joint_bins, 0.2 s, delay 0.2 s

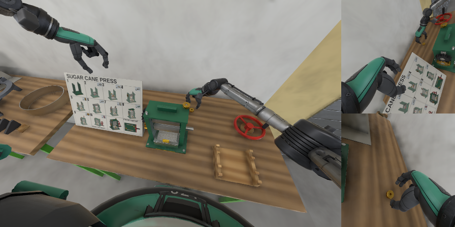R joints 62 20 -68 61 70 -50 -18, 601 -32 70, -1 -1 -100, 64 77 -1, 49, tips 15 15 124, 23 79 125, 6 79 125, -10 40 66, -21 39 60. L joints 79 85 -60 101 106 -71 -21, 461 371 351, 1 -2 -100, -80 60 -3, 43, tips 16 -18 125, 24 -76 125, 7 -76 125, -10 -41 66, -21 -39 59. Torso joints 341. Base. Head 10 48. Camera 95 15 574, 63 12 -77, 17 -98 -1

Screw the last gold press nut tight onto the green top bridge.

128 128 128 128 128 128 128 132 128 128 128 128 128 128 128 128 128 128 128 128 128 128 128 128 128 128 128 128 128 128 113 128 128 128 128 128 128 128 128 128 128 128 128 128 128 128 128 128 128 128 128 128
